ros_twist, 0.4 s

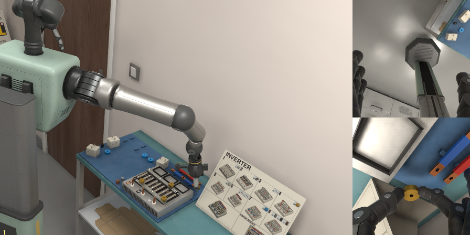R 380 -645 65, 14 -18 -97, 96 27 9, 18, tips 0 -18 144, 23 79 145, 0 17 146, -23 82 144. L 438 209 547, 0 0 -100, 0 -100 0, 126, tips 0 76 145, 23 -74 147, 0 -74 147, -23 -74 147. Base. Camera -1084 -878 1239, 84 22 -49, 33 -93 14

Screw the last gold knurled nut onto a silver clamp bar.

right_twist: {linear: {x: 0.000, y: 0.011, z: 0.029}, angular: {x: 0.01, y: 0.00, z: 0.23}}
right_gripper: {position: 0.002}
right_thumb: {thumb_x: 0.000, thumb_y: 0.000, thumb_z: 0.000}
right_index: {index_x: 0.000, index_y: 0.000, index_z: 0.000}
right_middle: {middle_x: 0.000, middle_y: 0.000, middle_z: 0.000}
right_ring: {ring_x: 0.000, ring_y: -0.003, ring_z: 0.002}
left_twist: {linear: {x: 0.000, y: 0.000, z: 0.000}, angular: {x: 0.00, y: 0.00, z: 0.00}}
left_gripper: {position: 0.126}
left_thumb: {thumb_x: 0.000, thumb_y: 0.000, thumb_z: 0.000}
left_index: {index_x: 0.000, index_y: 0.000, index_z: 0.000}
left_middle: {middle_x: 0.000, middle_y: 0.000, middle_z: 0.000}
left_ring: {ring_x: 0.000, ring_y: 0.000, ring_z: 0.000}
cmd_vel: {linear: {x: 0.000, y: 0.000}, angular: {z: 0.000}}
